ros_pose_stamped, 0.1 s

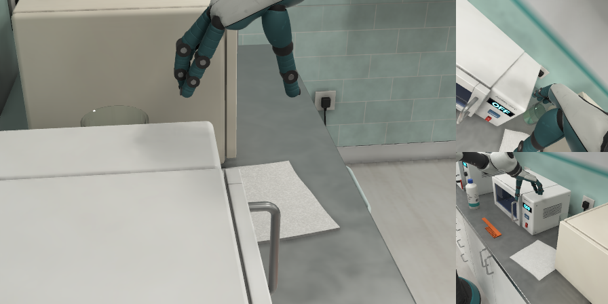R 510 -402 263, 7 -4 -100, 100 -1 7, 96, tips 15 -12 123, 21 106 124, 4 106 125, -13 107 122, -28 104 102. Camera 598 287 565, -9 -87 -49, -99 11 0
pose: {position: {x: 0.5100, y: -0.4018, z: 0.2626}, orientation: {x: 0.709, y: 0.704, z: 0.011, w: 0.038}}
gripper: {position: 0.0960}
thumb: {thumb_x: 0.0150, thumb_y: -0.0120, thumb_z: 0.1231}
index: {index_x: 0.0211, index_y: 0.1056, index_z: 0.1242}
middle: {middle_x: 0.0039, middle_y: 0.1063, middle_z: 0.1253}
ring: {ring_x: -0.0125, ring_y: 0.1067, ring_z: 0.1216}
little: {little_x: -0.0281, little_y: 0.1044, little_z: 0.1022}

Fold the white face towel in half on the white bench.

pose: {position: {x: 0.5089, y: -0.4439, z: 0.2649}, orientation: {x: 0.712, y: 0.700, z: 0.013, w: 0.059}}
